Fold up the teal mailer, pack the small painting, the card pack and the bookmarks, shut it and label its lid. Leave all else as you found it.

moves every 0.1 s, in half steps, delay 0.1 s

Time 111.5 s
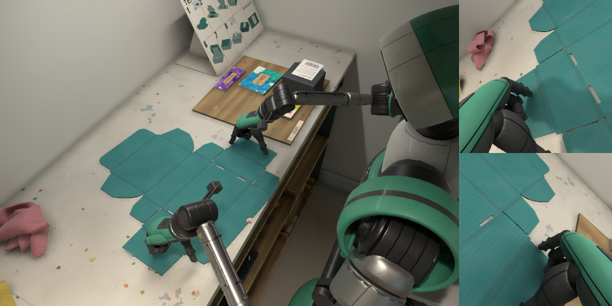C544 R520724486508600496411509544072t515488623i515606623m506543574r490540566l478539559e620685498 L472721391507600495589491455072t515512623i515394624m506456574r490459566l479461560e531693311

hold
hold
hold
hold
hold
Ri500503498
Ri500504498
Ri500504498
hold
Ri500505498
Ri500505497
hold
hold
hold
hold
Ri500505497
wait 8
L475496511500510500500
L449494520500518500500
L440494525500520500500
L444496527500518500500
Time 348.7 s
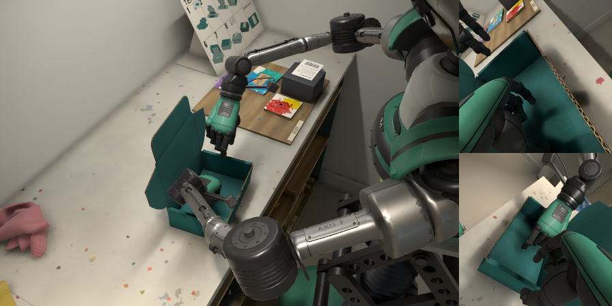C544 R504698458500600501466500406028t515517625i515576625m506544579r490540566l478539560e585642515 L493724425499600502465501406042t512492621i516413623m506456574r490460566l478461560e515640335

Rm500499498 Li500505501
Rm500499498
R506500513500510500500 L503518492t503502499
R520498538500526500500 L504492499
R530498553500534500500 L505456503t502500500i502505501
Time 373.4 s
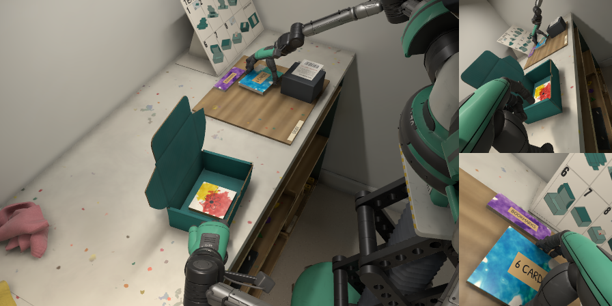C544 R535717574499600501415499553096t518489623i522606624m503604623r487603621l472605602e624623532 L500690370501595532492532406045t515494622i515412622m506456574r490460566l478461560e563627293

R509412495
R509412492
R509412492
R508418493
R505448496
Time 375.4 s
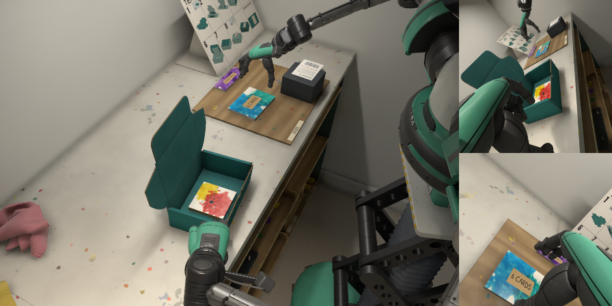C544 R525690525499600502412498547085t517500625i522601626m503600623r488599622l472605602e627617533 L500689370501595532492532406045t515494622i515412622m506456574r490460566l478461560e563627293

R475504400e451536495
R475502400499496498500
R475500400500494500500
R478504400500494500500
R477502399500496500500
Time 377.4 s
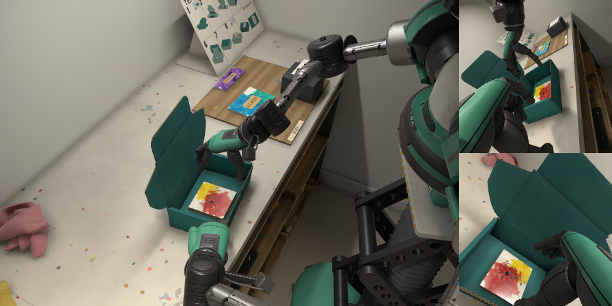C544 R500693430499600501406498533085t517501625i522601626m503600623r487600622l472605602e569649495 L500689370501595532492532406045t515494622i515412622m506456574r490460566l478461560e563627293

hold
hold
R502500499
hold
hold
R500500500
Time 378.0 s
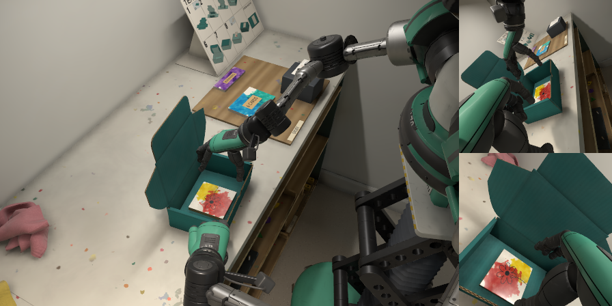C544 R500693430498600501406498533085t517501625i522601626m503600623r487600622l472605602e570649495 L500689370501595532492532406045t515494622i515412622m506456574r490460566l478461560e563627293

hold
R504500523500502500500t498490500i499502500m501503502r500503500l500497502
R515500564500504500500t498485498i499507498m501509501r500509498l500502499
R523500594500504500500t498482494i500514494m500514497r500514495l500507495
R523500604500506500500t499487494i500511494m500512495r500512495e555480574
R522500602500506500500l500506495e557474570
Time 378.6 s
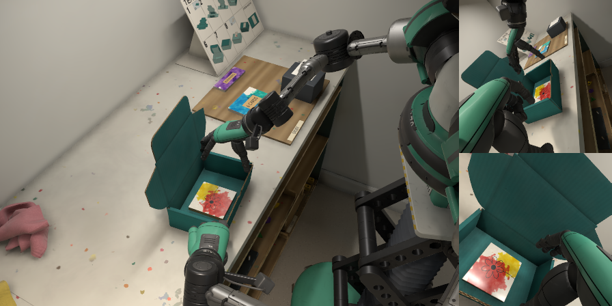C544 R504693444498600501406498535096t515484621i521611622m504611623r487612619l472608600e579647508 L500690370501595532492532406045t515494622i515412622m506456574r490460566l478461560e563627293

R522502600502506499500l500504497e560474564
R524502598502506499500t503498499e564474559
R524500598l499503498e565468555
R525500597499504498500t500499500
R524500598500506500500t498500500
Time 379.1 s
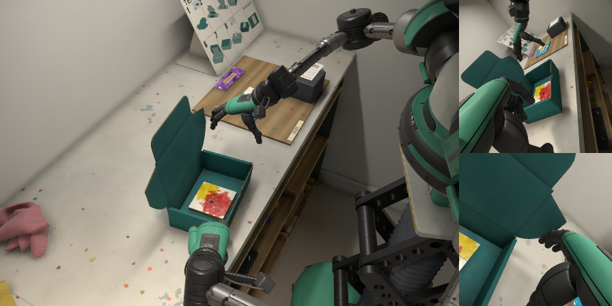C544 R510694469498600501408498539096t517479618i521615619m504616620r487616617l472612597e593640521 L500690370501595532492532406045t515494622i515412622m506456574r490460566l478461560e563627293

R524500598500506500500
R521500598500506500500
R521502598500506500500
R522502600500506500500
R523500601500506500500
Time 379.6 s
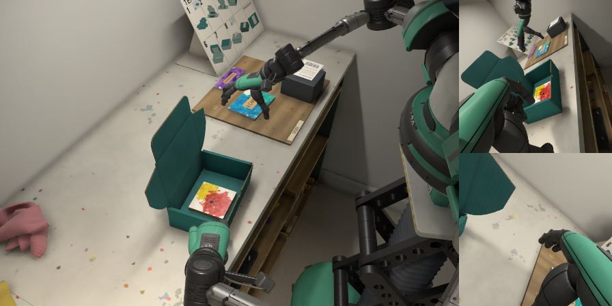C544 R517694496498600501410498544096t515479618i521615619m504616620r487616617l472613596e611630530 L500689370501595532492532406045t515494622i515412622m506456574r490460566l478461560e563627293

R523498601500506500500
R522498600500506500500
R522500600500506500500
R523500601
R522500600500504500500
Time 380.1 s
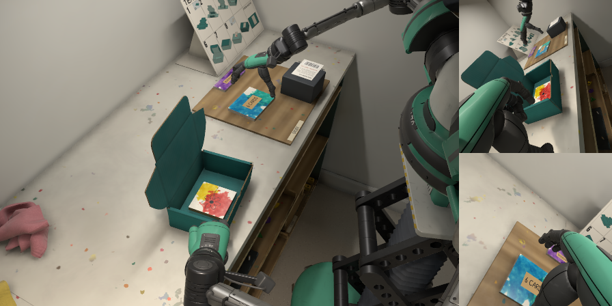C544 R523694523499600501413498549096t515479618i521615619m504616620r487616617l472613596e625620533 L500689370501595532492532406045t515494622i515412622m506456574r490460566l478461560e563627293

R518500577500506500500
R508500538
hold
hold
hold
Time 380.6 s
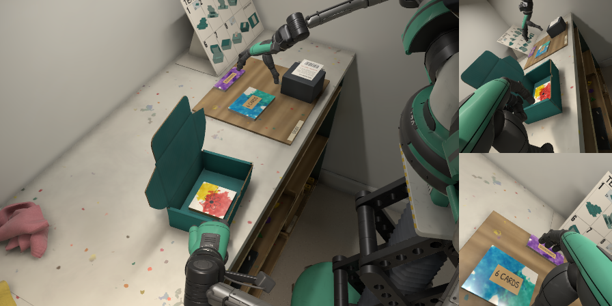C544 R527694539499600501414498551096t515479618i521615619m504616620r487616617l472613596e629615533 L500689370501595532492532406045t515494622i515412622m506456574r490460566l478461560e563627293

hold
R496540501
R490580501
R490592501
R493584501
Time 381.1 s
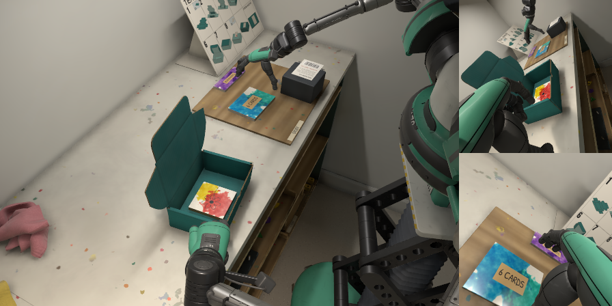C544 R526703539499600501414499552096t515479618i521615619m504616620r487616617l472613596e626620533 L500689370501595532492532406045t515494622i515412622m506456574r490460566l478461560e563627293

R498570501
R502556499
R502540499e483518496
R500528500e487510498
R498514501e493508498
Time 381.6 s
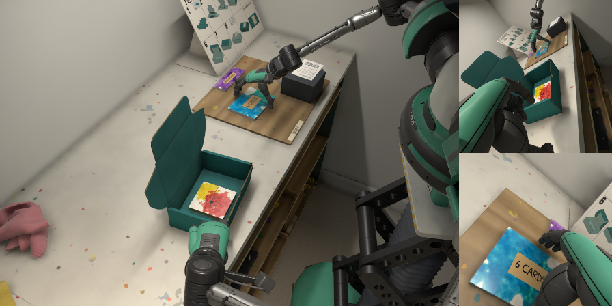C544 R525721539499600501414499551096t515479618i521615619m504616620r487616617l472613596e620628532 L500689370501595532492532406045t515494622i515412622m506456574r490460566l478461560e563627293

Re497502500
hold
hold
Rt499500500i501497501m500497502r500497502l498496503
Rt500507504i501493503m500493502r500493503l499496503
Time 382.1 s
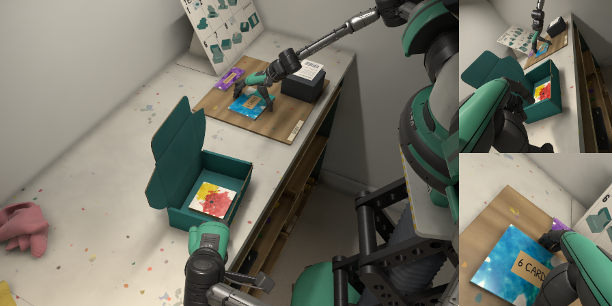C544 R525722539499600501414498552096t515479618i521614619m504616620r487616617l472612597e619629531 L500689370501595532492532406045t515494622i515412622m506456574r490460566l478461560e563627293

Rt501512506i501493503m500493502
Rt501504502i500493502m500493501r500493502l501498501
Rt501503501i500493502m500493501r500493502l501498501
Rt500499499i499493502m500493501r500493502l501498501
Rt500501500i499493502m500494501r500495501l500498502
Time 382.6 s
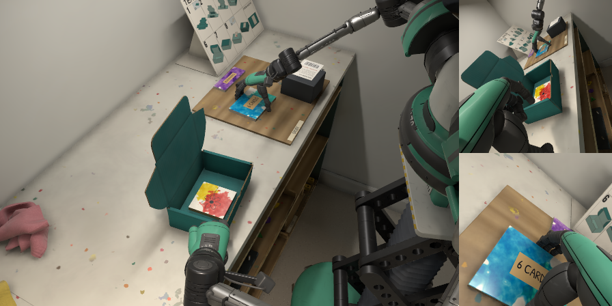C544 R525722539499600501414498552096t515485622i522605622m504606623r487606621l471607600e619629531 L500689370501595532492532406045t515494622i515412622m506456574r490460566l478461560e563627293

Rt500501500i499493502m499494501r500496500
Ri500493502m499493501r501496500l500498501
Ri500493501m499493500r501495501
Rm500493500l501499501
Rt499503501l501498501
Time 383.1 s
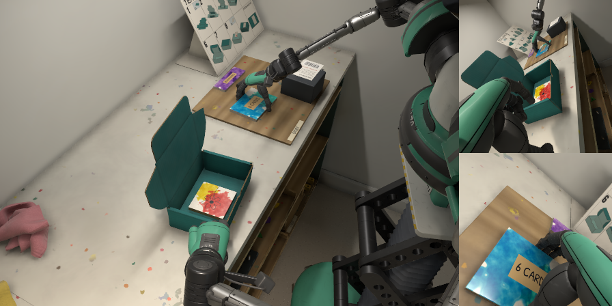C544 R525722539498600501414498552096t516483621i521599624m503599623r488599622l472604602e619629531 L500689370501595532492532406045t515494622i515412622m506456574r490460566l478461560e563627293

R500498500t499504502i500497501m500496501r500498501
R500484500
R500466500
R502444499500502500500i500497500m500496500r500504499l501498501
R506430498i500496501
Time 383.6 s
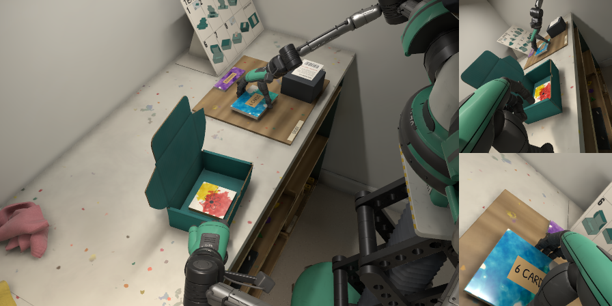C544 R525718539499600501414498552096t516481620i521598624m503598624r488598622l472602603e620627532 L500690370501595532492532406045t515494622i515412622m506456574r490460566l478461560e563627293

R506422495i500495501m500495500r499503498
R506422495r500500499
R507422496r500499500
R507428496i500496500
R504454499
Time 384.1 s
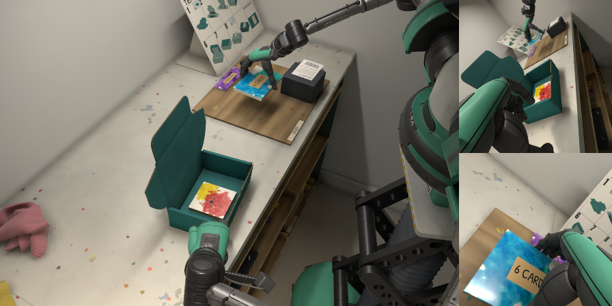C544 R527695538498600501415498552096t516480620i521597625m503597624r487601621l473600604e629616533 L500689370501595532492532406045t515494622i515412622m506456574r490460566l478461560e563627293

hold
R500498500
hold
R500506500
R497536503
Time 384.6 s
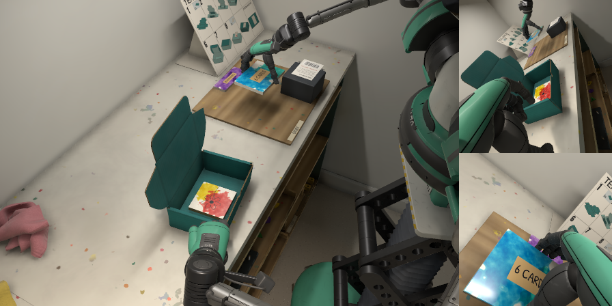C544 R527694538499600501415498552096t516480620i521597624m503597624r487601621l473600604e629615533 L500689370501595532492532406045t515494622i515412622m506456574r490460566l478461560e563627293

R495568504
R493584504
R491584505
R491576505
R495564504
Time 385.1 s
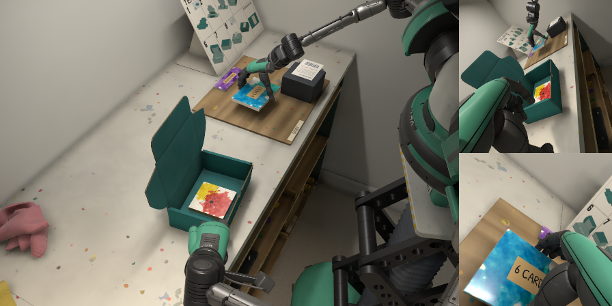C544 R525714539499600501415499552096t516480620i521597624m503597624r487601621l473600604e622625532 L500690370501595532492532406045t515494622i515412622m506456574r490460566l478461560e563627293

R498544501
R500528500
R500514500
hold
hold
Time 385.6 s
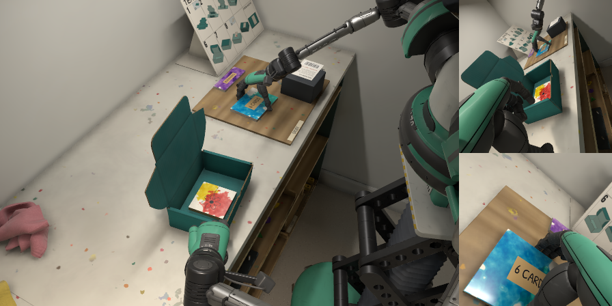C544 R525722540499600501415498552096t516480620i521597624m503597624r487601621l473600604e620629531 L500689370501595532492532406045t515494622i515412622m506456574r490460566l478461560e563627293

hold
hold
hold
R500496500
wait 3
R504500499t500503501i500498500m500498500
R509502498t500499500i500500501m500499500
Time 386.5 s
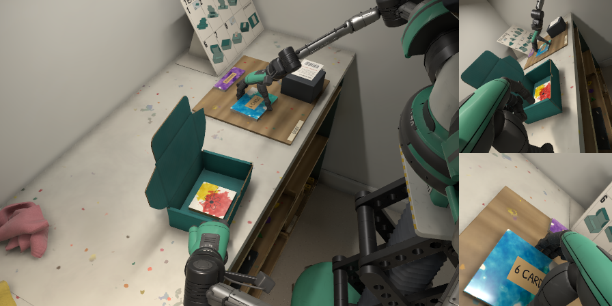C544 R525721540499600501415498552096t516480620i521597624m503597624r487601621l473600604e620629531 L500689370501595532492532406045t515494622i515412622m506456574r490460566l478461560e563627293

R510502497i500501500m500501500r500501500l500501499
R509502498t500499499i500502500m500502500r500502500l500502499
Rt500498499i500503500m500503500r500503500l500503498
Rt500497498i500503500m500503500r500504500l500504498
Rt500494496i500507499m500513498r500509498l499511493
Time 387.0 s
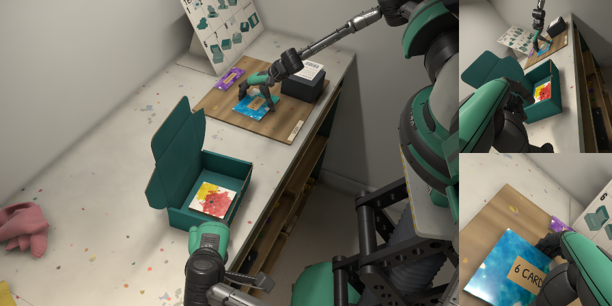C544 R527722539499600501415498552096t516476618i521601624m503600624r487604621l473603602e621628532 L500689370501595532492532406045t515494622i515412622m506456574r490460566l478461560e563627293

Rt496497497i500512496m501517497r500509497l499511493
Rt500502500m501511498l499508494
Rt500506502m501502499l500502498
Rt502506503i500501499m500498500l500499500
Rt500505502l500499501
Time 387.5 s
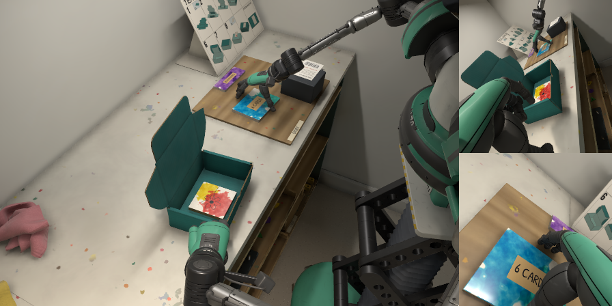C544 R527722539499600501415498552096t515479619i521612621m504613622r487613618l473611597e621628532 L500689370501595532492532406045t515494622i515412622m506456574r490460566l478461560e563627293

Rt500509505i500495503m500495503r500495503l499492506
Rt500506503i500496503m500495503r500494503
Rt500500499i500494503m500495503r500494503
Rt500499499i500497501m500499500r500495501l500497502
Rt500509503i500496501m500499500r500497500l500499500
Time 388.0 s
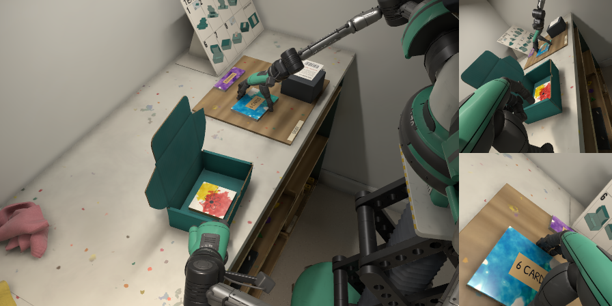C544 R527722539499600501415498552096t515484621i521607624m504608625r487607622l472604603e621628532 L500689370501595532492532406045t515494622i515412622m506456574r490460566l478461560e563627293

Rt500517506i500494502m500497500r500499500
Rt500523506i500491503m500495501r500499500l500499500
Rt501521504i499490503r500498500
Rt501521504i499487503m500495501r500496501l500501500
Rt501518504r500495501
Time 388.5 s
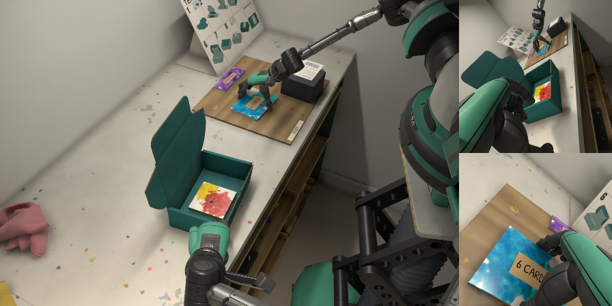C544 R527722539499600501415499552096t515490623i521606624m504606625r487605621l473598605e621628532 L500689370501595532492532406045t515494622i515412622m506456574r490460566l478461560e563627293

Rt501513503i500492503m500497501r500497501
Rt501513503m500499500r500497501
Rt501515503m500499500
R500498500t500518504i500490503m500497500
R500488500r500498500
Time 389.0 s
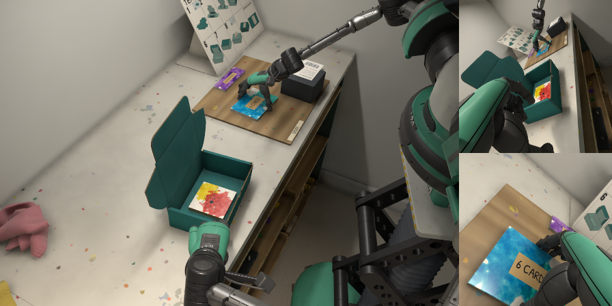C544 R527722539499600501415499552096t515489623i521606624m504605625r487604622l472600604e621628532 L500689370501595532492532406045t515494622i515412622m506456574r490460566l478461560e563627293

R500474500t500511503i500493502m500498500r500499500
R500462500t500510502r500498501
R500454500t500509503i499495502m500499501r500497501
R500450500t500508502i499497501m500501500r500498500
R502458499500498500500t500510503i500496501m500500501r500499500
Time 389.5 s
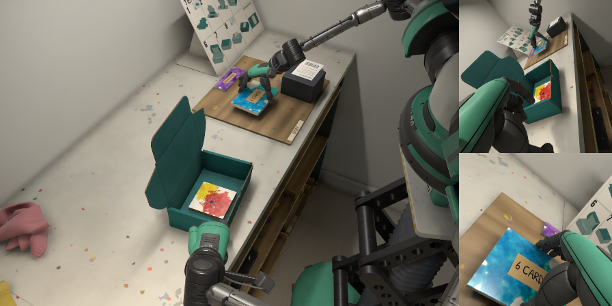C544 R527713539498600501415498552096t515487623i521605625m504605625r487604622l472600604e623624532 L500689370501595532492532406045t515494622i515412622m506456574r490460566l478461560e563627293

R500476500t500514503i500492502m500498500
Rt500520504i500488503m500495500r501496501
Rm500495500
Rm500494501r500497501l500499501
R498494489t500511503i500492503m500497501r500498500
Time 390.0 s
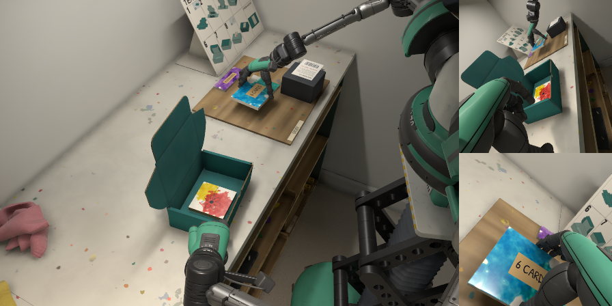C544 R527709539498600501414498552096t515489623i521605624m504605625r488604622l472600604e625622533 L500689370501595532492532406045t515494622i515412622m506456574r490460566l478461560e563627293

R492484457500496500500t500508502i500494502r500499500
R489474428500494500500i500493502m500498500r500498501
R485470418502492499500t499514503i500490503m500497500r500497501
R484470416500492500500t500520504i499488503m500495500r500496501
R484472419500492500500t500522504i499487503r500497501
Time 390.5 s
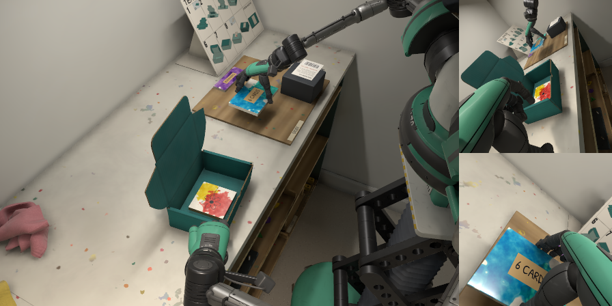C544 R523703521498600501412498547096t515488623i521604625m504604625r487604622l473598606e623623533 L500689370501595532492532406045t515494622i515412622m506456574r490460566l478461560e563627293

R485472421499492498500t500517504i500490503m500496501r500498500
R482474418499492498500t500511503i500493502m500498500r500499500e470514496
R482478418500494500500t499508502i500494502m500499500e462518493
R479484418500494500500r501498500e457526490
R479490418t500508502i500496501r501499500
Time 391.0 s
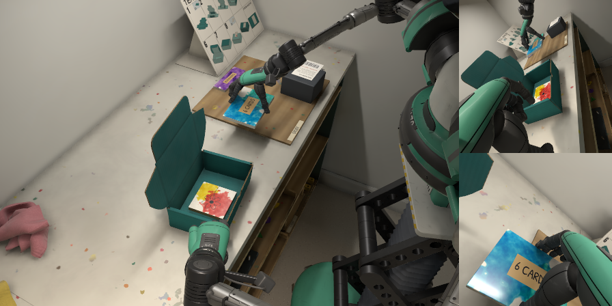C544 R519697502499600501409498542096t514487623i521604625m504604625r487604622l473598606e616627532 L500689370501595532492532406045t515494622i515412622m506456574r490460566l478461560e563627293

R477496417500496500500t500510503i500495501r500498500
R477498417500496500500t500513504i500494502
R477502417500496500500t501515504m500498500r500498501
R477502417t501514504
R478502416500498500500t501513503
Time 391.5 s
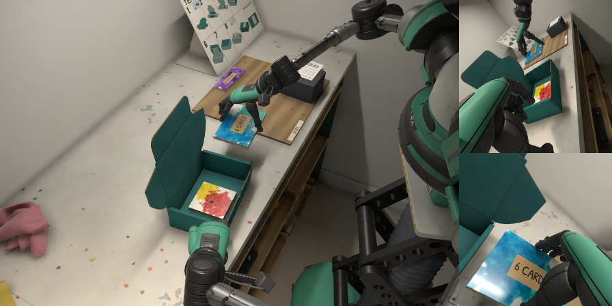C544 R512696479499600501408498538096t515488623i521604625m504604625r488604622l473598606e602637526 L500689370501595532492532406045t515494622i515412622m506456574r490460566l478461560e563627293

R478500416500496500500t500510503i499495502r500499500e442526460
R478500416498496501500t500508502i500496501m500499500e442522457
R477500417t499510503i500495502m500498501e444524450
R477500415500496500500r500498500e445524445
R475498416t500512503e448520442
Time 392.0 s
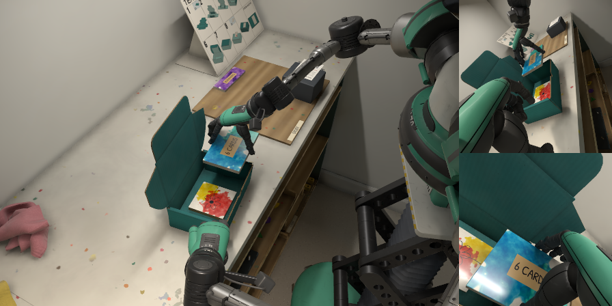C544 R504697454499600501407498536096t515487623i521604625m504604626r488604622l473598606e583646511 L500689370501595532492532406045t515494622i515412622m506456574r490460566l478461560e563627293

R477500417500496500500t500513503i500493502m500497500e449518441
R477500417t500512503r500497501e452514438
R478500416m500496500e456512433
R481498429500498503500t500509502i499495501m500498500
R490498461i499494502m500498501
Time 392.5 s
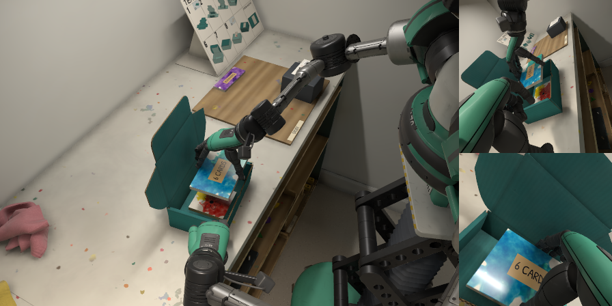C544 R498697432499600501406498533096t515488623i521604625m504604625r487603622l473598606e570650495 L500689370501595532492532406045t515494622i515412622m506456574r490460566l478461560e563627293

Ri500495502r500498500
Rt499508502i500496501m500498500r500499500
Rt499506502i500497501m500499500
Ri500499501
R500500500
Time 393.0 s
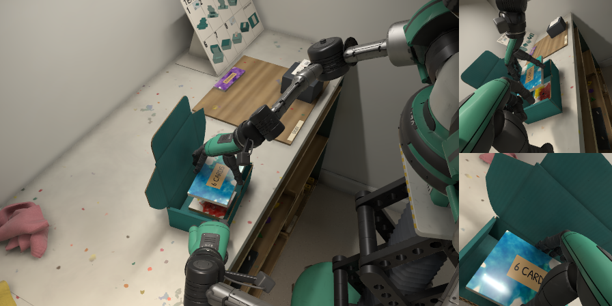C544 R497697431498600501406498533096t514486622i521603625m504604626r487603622l473598606e570650494 L500689370501595532492532406045t515494622i515412622m506456574r490460566l478461560e563627293

R491522505t500511503i500496501m500498500
R482548510t500512503i500494502m500497500r500498501
R485558510t500509503i500495502
R494556505i500494502
R498548501500500500500t500515504i500492503m500495501
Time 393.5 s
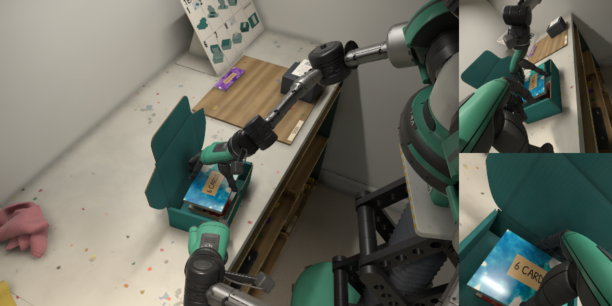C544 R495707432498600501406498533096t515488623i521604625m504604625r487604622l473598606e571653493 L500690370501595532492532406045t515494622i515412622m506456574r490460566l478461560e563627293

R500544500t500514504i500494502m500497501r500499500e502508493
R498534501t499510502i500496501
R498524501t499507502i500496501m500498500
R502522499t499505502i500497501m501498500
R503524500t501497499i500503499m500501499r500501500l499505497
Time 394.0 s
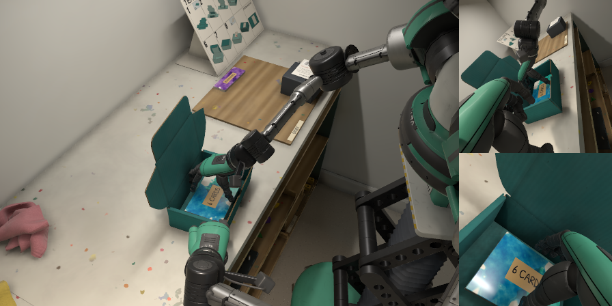C544 R494717432498600501406498533092t514495625i521600626m504602626r487603622l473598606e572655491 L500689370501595532492532406045t515494622i515412622m506456574r490460566l478461560e563627293

R501518502t501495499m500502500r500502500
Rt502496499m500502500
Rt502498500m500501500
Rt503499500i500503499
hold
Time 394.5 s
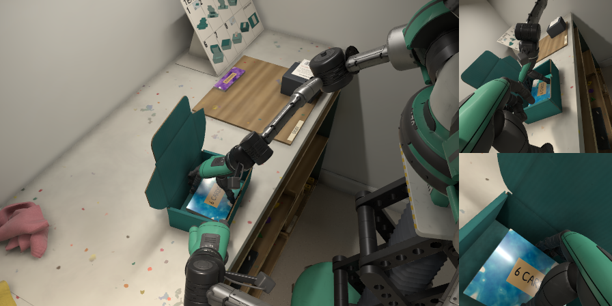C544 R494719432499600500406499533096t514486622i521602626m504604626r487605622l472599605e572656490 L500690370501595532492532406045t515494622i515412622m506456574r490460566l478461560e563627293

Rt503502501
Rt503505502
Rt503506502
Rt503502501i500506498m500505499r500504498l499509495
R501508502
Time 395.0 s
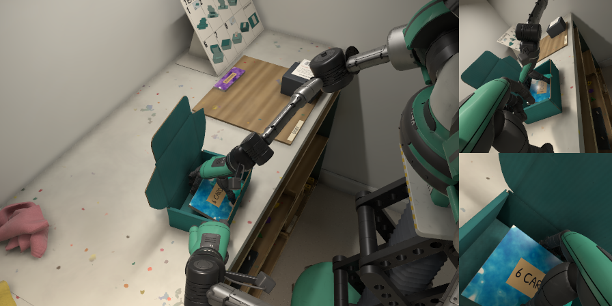C544 R494719432499600500406499533096t515485622i521604625m504605625r487606621l472602604e572656490 L500689370501595532492532406045t515494622i515412622m506456574r490460566l478461560e563627293

Rl500506496
Rt502503500l500501499
Rm500502499r500501500
hold
Rt503503501
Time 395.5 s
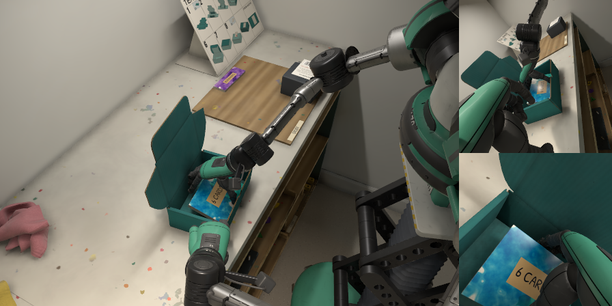C544 R494719432499600500406499533096t515486621i521608623m504608624r487610620l473604602e572656490 L500689370501595532492532406045t515494622i515412622m506456574r490460566l478461560e563627293

hold
Rm500501499l500502498
Rt501501500
hold
Rt500500499m500501500
